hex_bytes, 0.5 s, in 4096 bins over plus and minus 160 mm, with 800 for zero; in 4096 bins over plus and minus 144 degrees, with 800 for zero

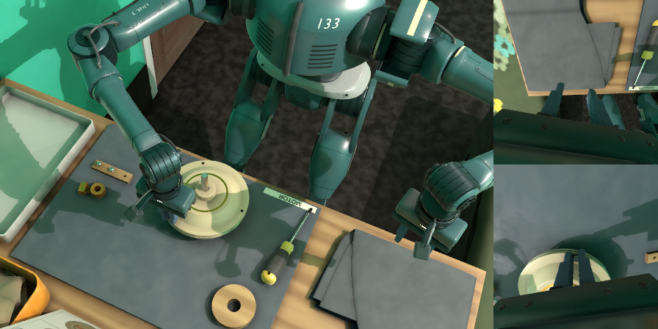R -125 1034 544, 0 100 0, -90 0 43, 10. L 346 913 432, 0 100 0, -77 0 64, 40. Base. Camera 1104, 3 83 55, 100 -4 0

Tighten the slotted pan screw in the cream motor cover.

7D48408037FA803B4ADF4800800800800800800A23800800800
